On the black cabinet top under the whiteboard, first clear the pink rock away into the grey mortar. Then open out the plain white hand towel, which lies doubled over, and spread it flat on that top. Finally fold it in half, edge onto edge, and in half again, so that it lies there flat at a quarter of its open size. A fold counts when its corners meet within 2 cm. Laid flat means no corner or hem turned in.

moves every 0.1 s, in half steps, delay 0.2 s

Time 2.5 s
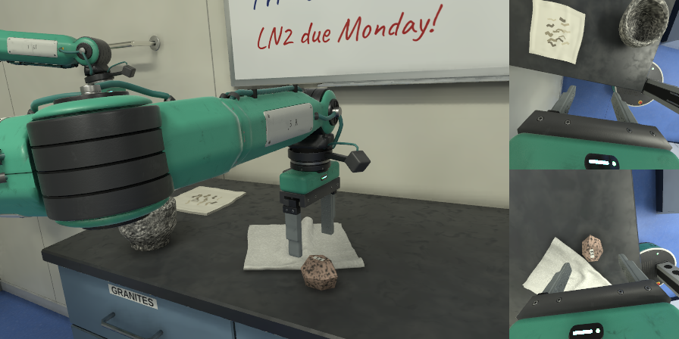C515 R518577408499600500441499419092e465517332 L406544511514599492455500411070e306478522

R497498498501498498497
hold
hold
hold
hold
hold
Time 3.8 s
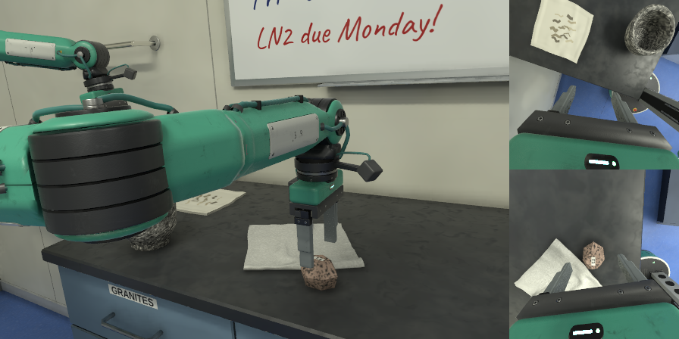C515 R519579407500600501448501414089e464520331 L406545511516598493463500407070e306477521

R494512501500504500500
R492524502500506500500
R493532500500506500500
R494536498
R495534497
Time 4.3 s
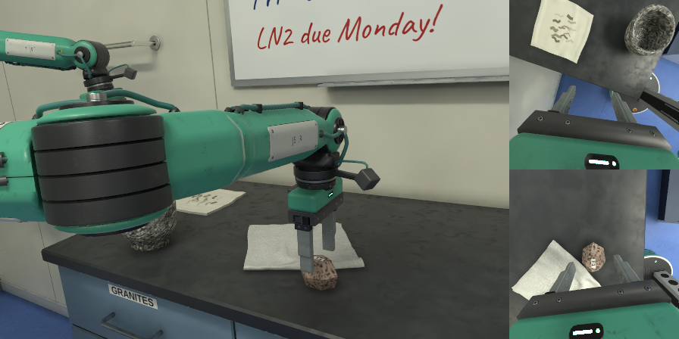C515 R519582407500600500446500416075e465519332 L406545511516598493463500407070e306477521

R497528498
R497516498
hold
hold
R497494498500500500460
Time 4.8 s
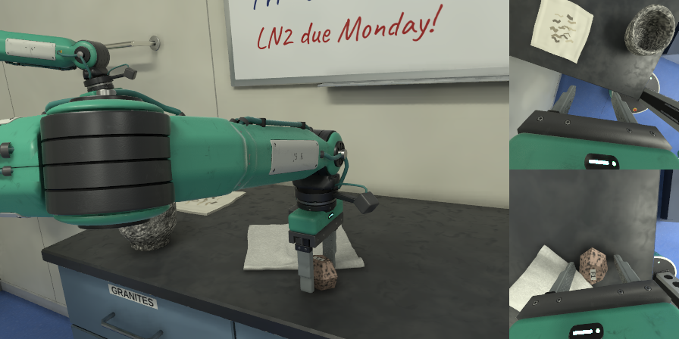C515 R519591408500600500445500416075e465518333 L407545511516598493463500407070e306477521

R497496498500500500460
R497496498500500500460
R497496498500500500490
R497498498500500500490
R497498498500500500490
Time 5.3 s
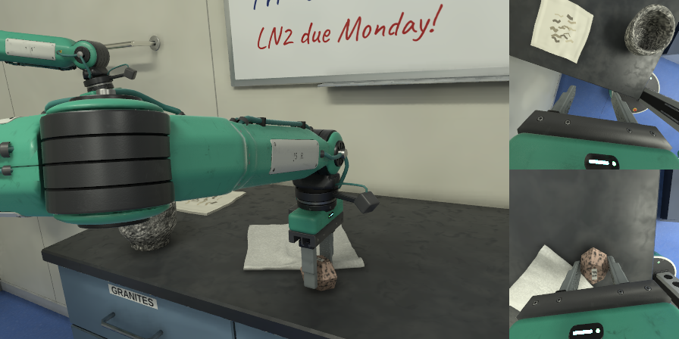C515 R519591408500600500445500416050e465518333 L406545511516598493463500407070e306477521

hold
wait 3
R493476500
R488452504
R471434514501506498500
R452426525499512497500
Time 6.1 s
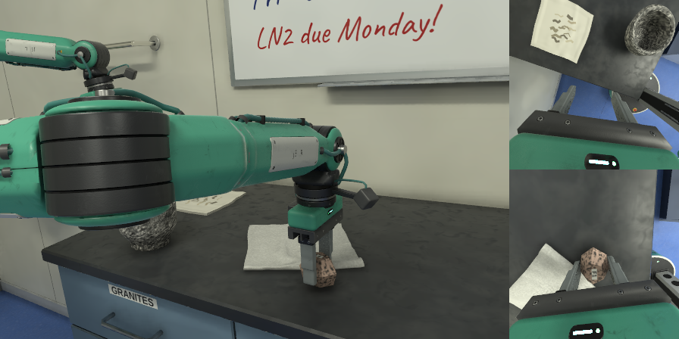C515 R519588408499600500445500417050e465518333 L407545511516599493463500407070e306477521

R434440537500522500500
R421458545499530502500
R414470548499532502500
R413472550500532500500
R413470550500532500500
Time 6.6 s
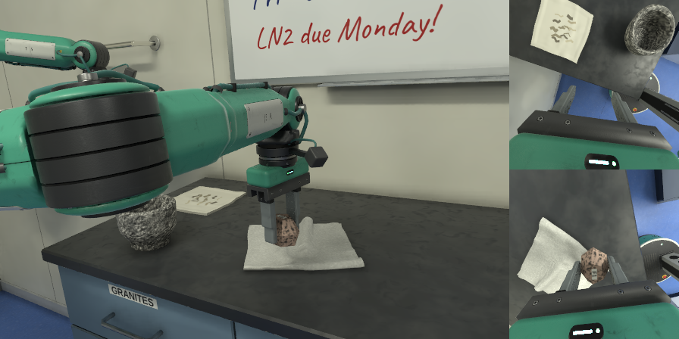C515 R503574418500600500430500429050e464515332 L406545511516598493463500407070e305477521

R410468550502532501500
R412468552502532501500
R415470551502532501500
R414472553500532500500
R411474553500532500500
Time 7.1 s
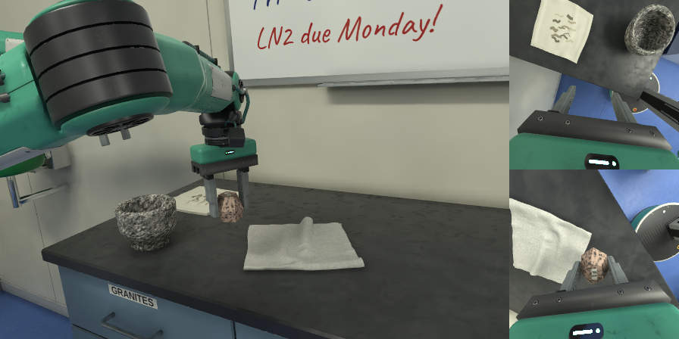C515 R482567430501600500413501450050e464499339 L406545511516598493463500407070e306477521

R411478553502532501500
R412484552502530501500
R411490553499528502500
R413496554499524502500
R411500556502524501500
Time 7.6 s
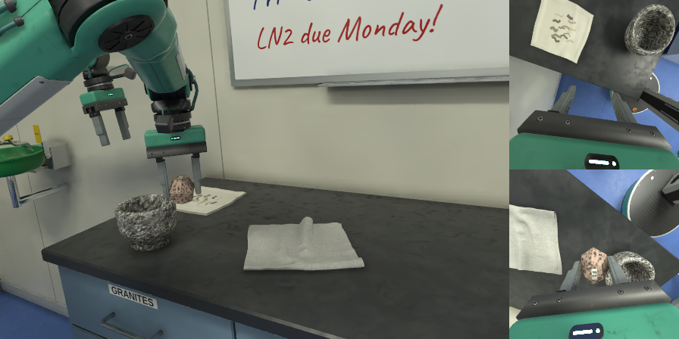C515 R458562445501600500402501479050e462481355 L406545511516599493463500407070e306477521

R415502551502522501500e484466581
R429504541502518501500e496488567
R452502528502512501500e506506545
R475500515502506501500e506510526
R489498505
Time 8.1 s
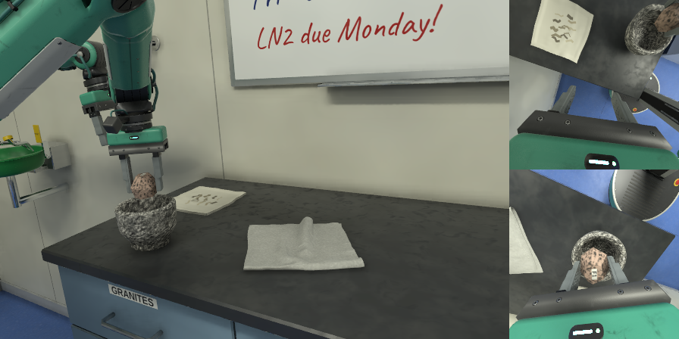C515 R436563458501600499400501500050e458470376 L406545511516598493463500407070e306477521

hold
hold
hold
hold
hold
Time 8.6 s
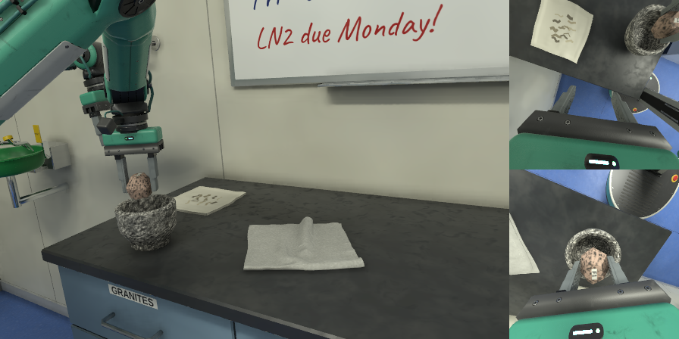C515 R433563460500600500400500502050e458471379 L406545511516598493463500407070e306477521

hold
R498498499
R500498500
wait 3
R497514501
R499532502
R500542500
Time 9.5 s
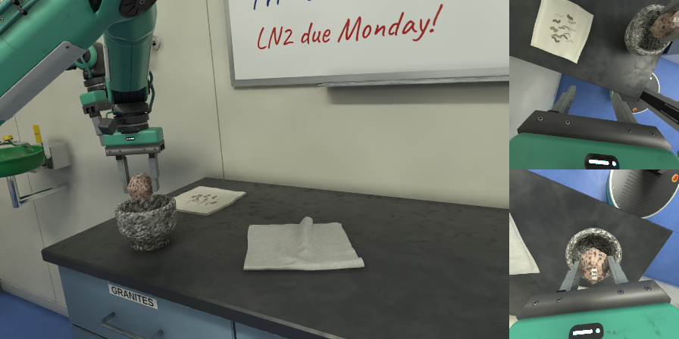C515 R433563460500600500400500502050e458471379 L407545511516598493463500407070e306477521

R500544500
R498544499
R497542498
R497540498
R497532501500500500510
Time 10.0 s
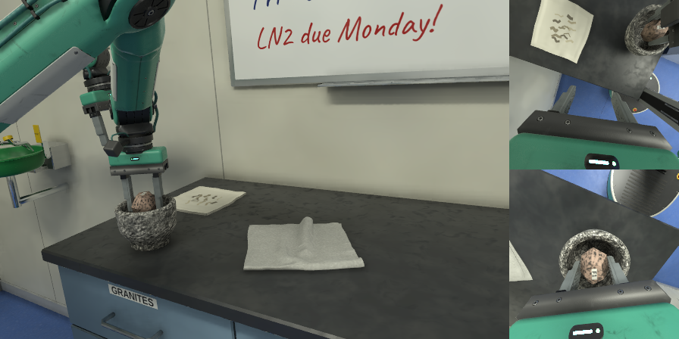C515 R434575461500600500400500502050e460474384 L407545511516598493463500407070e306477521

R498518499500500500507
hold
R497498498
hold
hold
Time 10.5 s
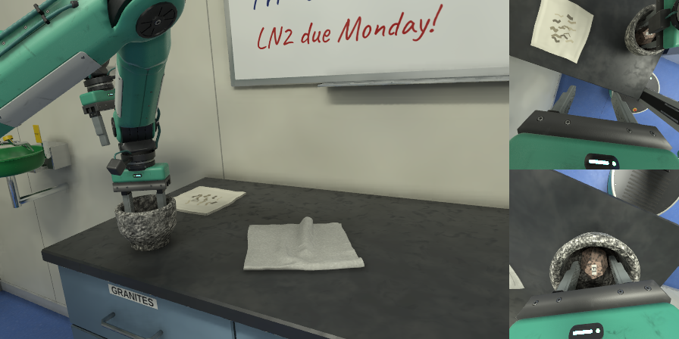C515 R434583461500600500400500502057e461477388 L406545511516598493463500407070e306477521

R497474501
R498448499
R498422499
R507410500
R540434501500502500500
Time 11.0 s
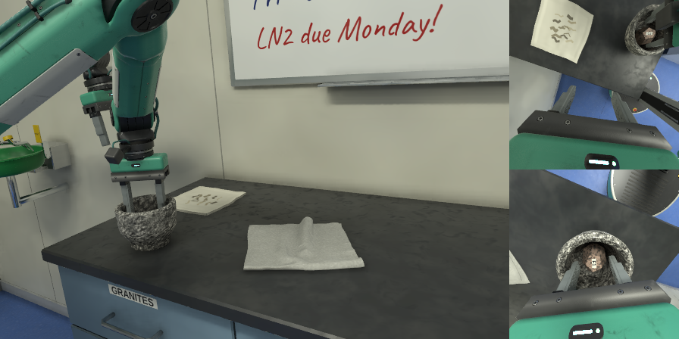C515 R434575461500600500400500502057e461475385 L407545511516598493463500407070e306477521

R575468503500504500500
R596496505498504499500
R601510503498504499500
R600516502
R600516502501504498497 L496498499
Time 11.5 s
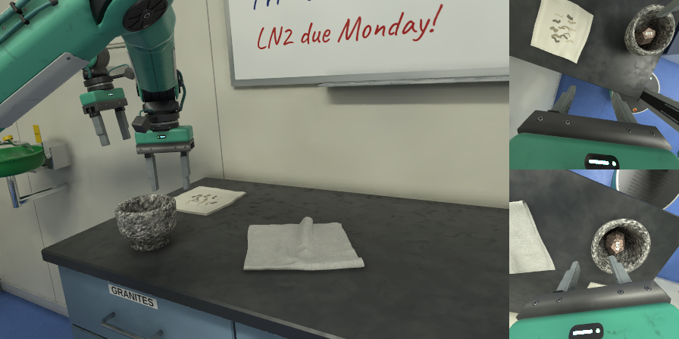C515 R452564462500600500400500505057e461475375 L407545511516598493463500407070e306477521

R600524502
R594536503499502497487
R587550503499502497500
R580560503501502498489
R572564501
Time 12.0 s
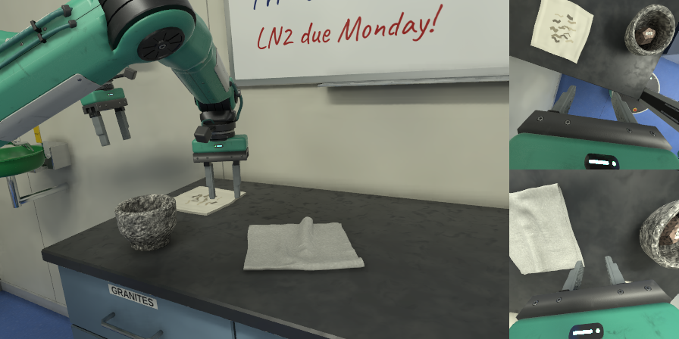C515 R479572463500600500400500507043e466484376 L407545511516598494463500407070e306477521

R562564501
R540556501
R519544501
R504534501
R498528499501500498497
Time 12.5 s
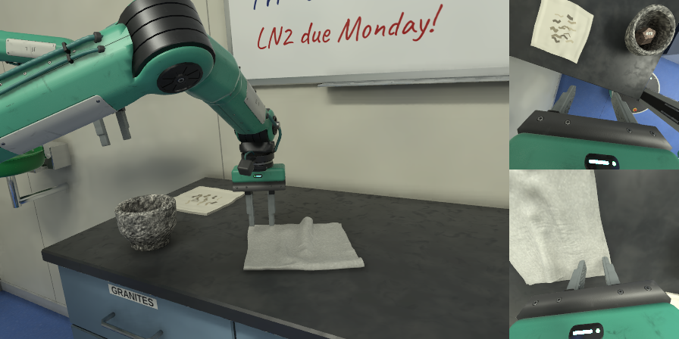C515 R496589463500600500400500508032e470494382 L407545511516598493463500407070e306477521

R498516499
hold
hold
hold
hold
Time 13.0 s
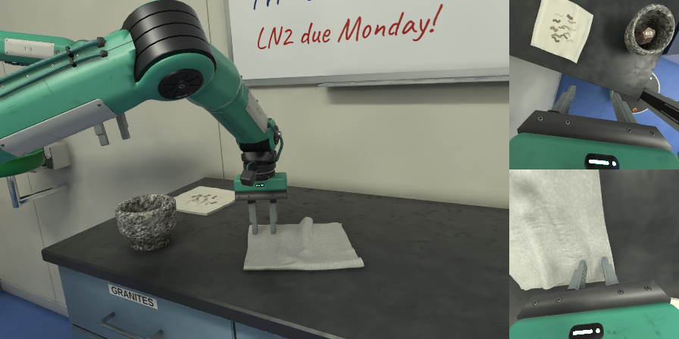C515 R497593464500600501400500508030e471496384 L406545511516598494463500407070e306477521

R486506510
R473504525
R461504539
R454502543
R455492542
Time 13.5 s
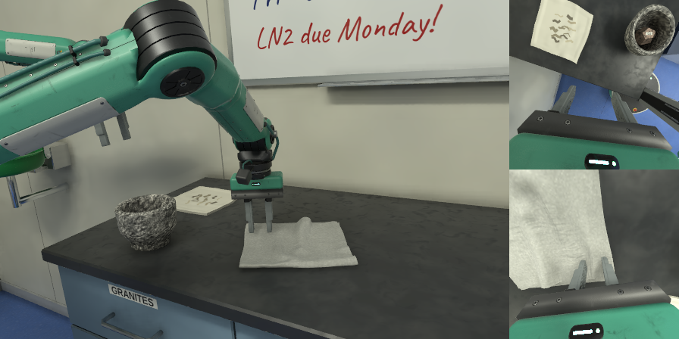C515 R495593466500600501400500508029e470495386 L407545511516599494463500407070e306477521

R464478536500500500507
R490448522
R519424508500502500524
R549434502500506500500
R574454504500508500523
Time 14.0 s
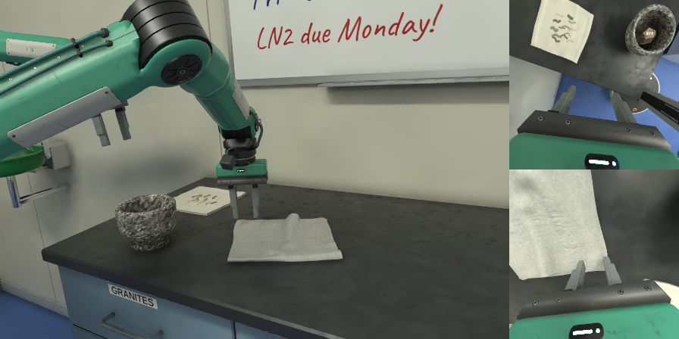C515 R487586477500600500400500508046e468492394 L407545511516598493463500407070e306477521

R585470507500508500500
R583472506500508500511
R565476503498506499500
R543482500499504497500
R519490501
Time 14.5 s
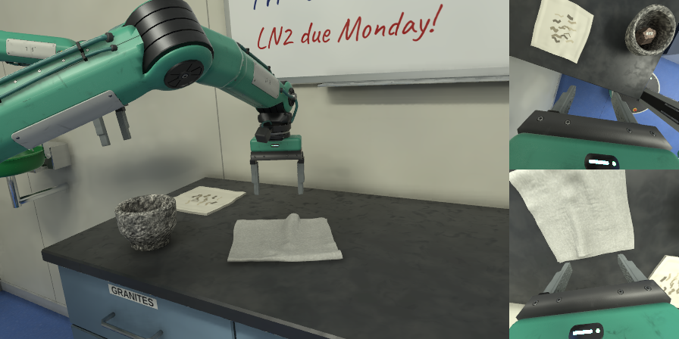C515 R508575478499600500401499515090e468493396 L407545511516599493463500407070e306477521

R503494499
hold
hold
R499504497500500500494 L516502494497500493500
R499510494500500500481 L539506488495498487500
R501516491 L563510482492498480500
